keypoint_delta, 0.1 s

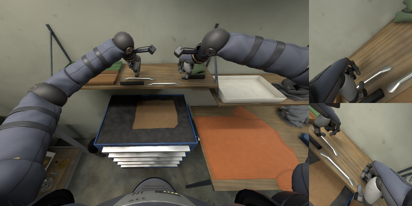R 139 301 448, -1 100 5, -22 -6 97, 11, tips 17 28 106, 18 64 108, 6 43 74, -10 40 66, -22 39 59. L -93 332 513, 0 100 1, -4 1 -100, 10, tips 18 -29 106, 18 -63 107, 6 -43 73, -10 -40 66, -21 -39 59. Base. Head 0 49. Camera 1648, 0 75 66, 100 0 0

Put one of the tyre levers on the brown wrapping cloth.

R500500500501500495499500504t501500501i500501500m500500500r500499501l500500500 L500500500501500504500500495t500500500i500498500m500500501r500500501l500500501 B500500500 E500500
